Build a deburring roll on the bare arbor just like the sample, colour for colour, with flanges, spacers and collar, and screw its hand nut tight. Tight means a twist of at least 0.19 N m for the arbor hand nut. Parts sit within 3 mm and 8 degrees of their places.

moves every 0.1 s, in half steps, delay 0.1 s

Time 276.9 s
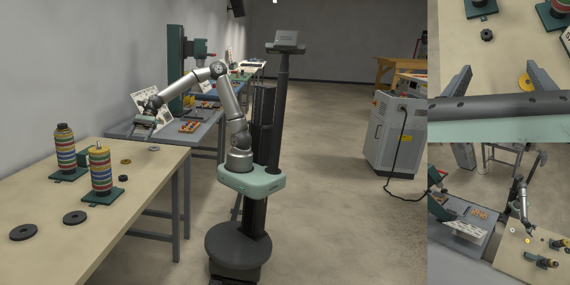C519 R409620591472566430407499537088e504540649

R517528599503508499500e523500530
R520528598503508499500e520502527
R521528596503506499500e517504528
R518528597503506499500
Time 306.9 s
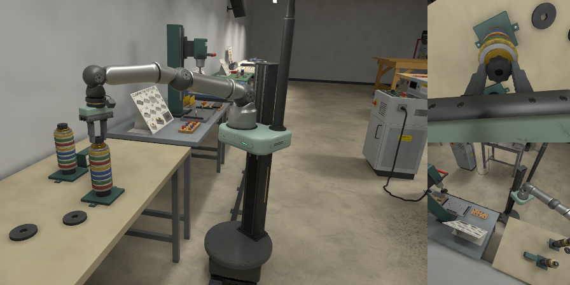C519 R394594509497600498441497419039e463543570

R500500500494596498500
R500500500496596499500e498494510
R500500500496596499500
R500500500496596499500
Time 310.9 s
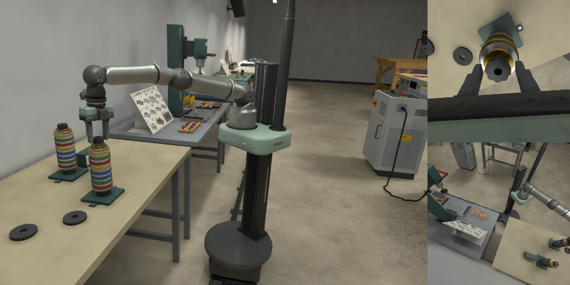C519 R394594509497600497549504587052e461543573

R499500497503394503500
R501502498503394503500e493504506
R499500502503418503500
R500500500502462501500
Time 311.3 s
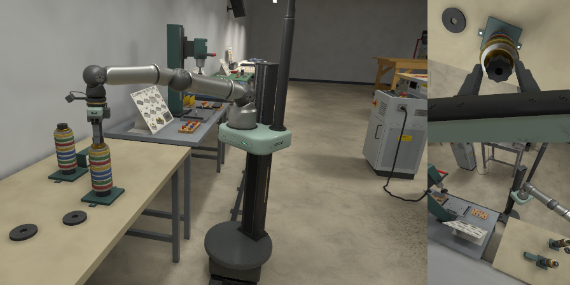C519 R394594509497600497469502595052e461544573

hold
R500502500500500500500
hold
hold
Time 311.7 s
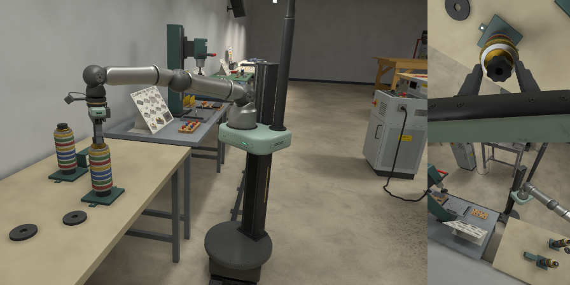C519 R394594509497600497453501588052e461544573

R500500500500500500460
R500500500500500500460
R500498500500500500462
hold
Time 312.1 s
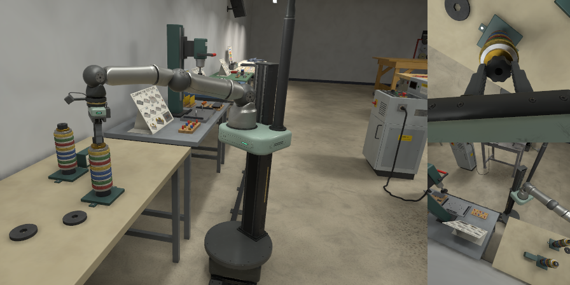C519 R394594509497600497453501588038e461544573

R500500500498524499500
R500500500498568499500
R500500500497598497500
R500500500495608496500
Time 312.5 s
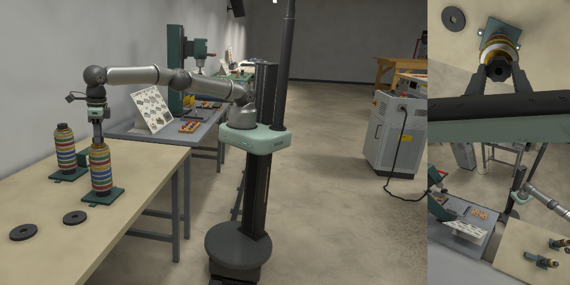C519 R394594509496600498485501599038e461544573

R500500500493608495500
R500498500493606497500
R500498500493606497500
R500498500493608497500
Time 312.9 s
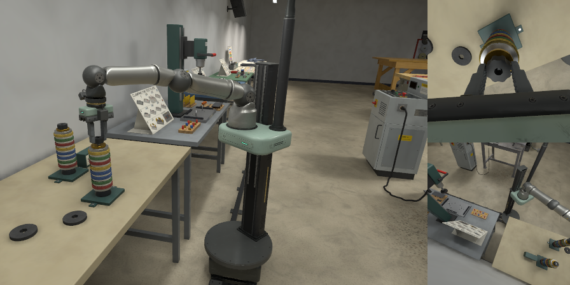C519 R394594509496600499563503578039e462545571

R499498502494608498500
R499498502494608498500
R499498502494608498500
R501498503496606499500e495494509
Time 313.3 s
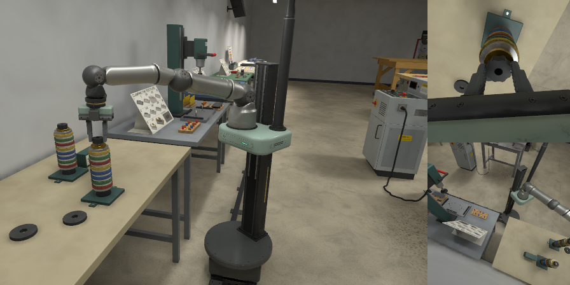C519 R394594509497600497600503505039e462544571

R501498503497606497500
R501498503495608496500
R501498503495608496500
R501498503495608496500
